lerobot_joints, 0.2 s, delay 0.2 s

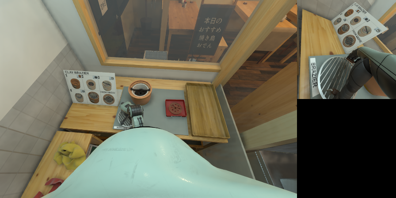R joints -7 -7 118 15 -77 -24, 494 119 75, 1 0 -100, 85 53 1, 115, tips 21 -25 141, 27 134 145, 6 133 146, -16 128 145. Torso joints 709. Camera 100 -7 876, 55 -6 -84, -10 -99 0
{"j1.pos": -6.7, "j2.pos": -6.8, "j3.pos": 118.3, "j4.pos": 15.4, "j5.pos": -77.4, "j6.pos": -24.3, "grip.pos": 100, "thumb_x.pos": 20.8, "thumb_y.pos": -25.2, "thumb_z.pos": 141.0, "index_x.pos": 27.3, "index_y.pos": 133.8, "index_z.pos": 144.7, "middle_x.pos": 5.5, "middle_y.pos": 132.8, "middle_z.pos": 146.4, "ring_x.pos": -16.5, "ring_y.pos": 127.7, "ring_z.pos": 144.9, "t1.pos": 708.6}

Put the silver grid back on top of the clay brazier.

{"j1.pos": -2.4, "j2.pos": 2.4, "j3.pos": 125.8, "j4.pos": 23.5, "j5.pos": -97.6, "j6.pos": -31.4, "grip.pos": 100, "thumb_x.pos": 16.8, "thumb_y.pos": -15.2, "thumb_z.pos": 143.0, "index_x.pos": 27.3, "index_y.pos": 116.8, "index_z.pos": 149.7, "middle_x.pos": 5.7, "middle_y.pos": 123.9, "middle_z.pos": 148.1, "ring_x.pos": -15.5, "ring_y.pos": 123.7, "ring_z.pos": 145.9, "t1.pos": 708.7}
